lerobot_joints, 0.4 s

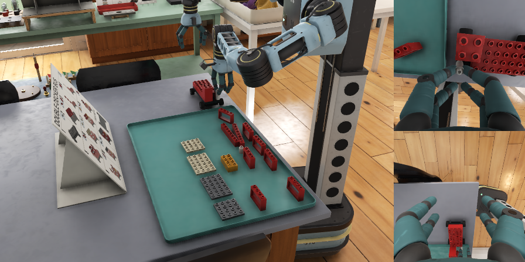R joints 64 60 -59 107 -100 101 30, 459 -282 921, 0 1 -100, -98 -21 0, 80, tips 19 -48 131, 19 48 131, -19 48 131, -19 -48 131. L joints 66 23 -84 110 -113 95 12, 369 17 830, 1 1 -100, 30 -95 -1, 4, tips 18 10 131, 19 -10 131, -19 -11 131, -19 11 131. Torso joints 655. Base. Camera 574 1417 1510, -6 -85 -52, -100 9 -3
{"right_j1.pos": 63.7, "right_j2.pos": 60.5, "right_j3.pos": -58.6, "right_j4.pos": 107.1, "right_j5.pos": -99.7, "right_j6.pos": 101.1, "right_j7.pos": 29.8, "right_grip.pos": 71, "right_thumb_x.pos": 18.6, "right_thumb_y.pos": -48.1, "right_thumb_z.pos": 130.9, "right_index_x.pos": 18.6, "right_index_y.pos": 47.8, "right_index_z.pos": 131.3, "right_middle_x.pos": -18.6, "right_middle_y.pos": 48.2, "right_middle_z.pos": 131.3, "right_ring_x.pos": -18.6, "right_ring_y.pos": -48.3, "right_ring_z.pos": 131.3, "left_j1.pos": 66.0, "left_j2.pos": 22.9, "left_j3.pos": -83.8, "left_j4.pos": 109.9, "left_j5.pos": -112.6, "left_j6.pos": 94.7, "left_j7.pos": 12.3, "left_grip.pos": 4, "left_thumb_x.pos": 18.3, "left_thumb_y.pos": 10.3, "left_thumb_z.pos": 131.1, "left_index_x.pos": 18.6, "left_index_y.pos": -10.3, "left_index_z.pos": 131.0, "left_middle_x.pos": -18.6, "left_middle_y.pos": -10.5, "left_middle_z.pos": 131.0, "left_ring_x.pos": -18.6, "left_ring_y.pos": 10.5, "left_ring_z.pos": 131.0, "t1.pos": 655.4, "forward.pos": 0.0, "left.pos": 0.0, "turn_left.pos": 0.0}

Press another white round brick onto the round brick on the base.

{"right_j1.pos": 63.7, "right_j2.pos": 60.5, "right_j3.pos": -58.6, "right_j4.pos": 107.2, "right_j5.pos": -99.7, "right_j6.pos": 101.1, "right_j7.pos": 29.8, "right_grip.pos": 72, "right_thumb_x.pos": 18.6, "right_thumb_y.pos": -48.1, "right_thumb_z.pos": 130.9, "right_index_x.pos": 18.6, "right_index_y.pos": 48.6, "right_index_z.pos": 131.2, "right_middle_x.pos": -18.6, "right_middle_y.pos": 48.7, "right_middle_z.pos": 131.2, "right_ring_x.pos": -18.6, "right_ring_y.pos": -49.2, "right_ring_z.pos": 131.2, "left_j1.pos": 65.9, "left_j2.pos": 22.9, "left_j3.pos": -83.7, "left_j4.pos": 109.8, "left_j5.pos": -112.4, "left_j6.pos": 94.7, "left_j7.pos": 12.3, "left_grip.pos": 12, "left_thumb_x.pos": 18.1, "left_thumb_y.pos": 17.1, "left_thumb_z.pos": 130.2, "left_index_x.pos": 18.6, "left_index_y.pos": -14.4, "left_index_z.pos": 128.9, "left_middle_x.pos": -18.6, "left_middle_y.pos": -19.4, "left_middle_z.pos": 131.1, "left_ring_x.pos": -18.6, "left_ring_y.pos": 19.4, "left_ring_z.pos": 131.1, "t1.pos": 655.2, "forward.pos": -0.1, "left.pos": 0.1, "turn_left.pos": 0.0}
